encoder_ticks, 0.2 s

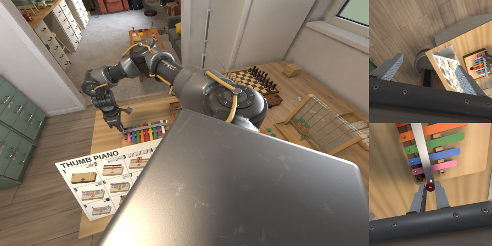R joints 83 36 -105 75 -70 0 92, 577 -340 887, 0 0 -100, -62 78 0, 19. L joints 127 -11 -142 43 -84 66 129, 624 108 1279, 0 0 -100, 0 -100 0, 110. Torso joints 813. Head -66 52. Camera 81 -69 1502, 25 -56 -79, -91 -41 0
2997,2457,848,2906,1253,2044,3090,19,3495,1927,436,2541,1094,2797,3518,110,813,1296,2639

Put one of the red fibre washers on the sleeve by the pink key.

2994,2456,848,2905,1255,2043,3089,0,3495,1927,436,2541,1094,2798,3518,110,813,1298,2639
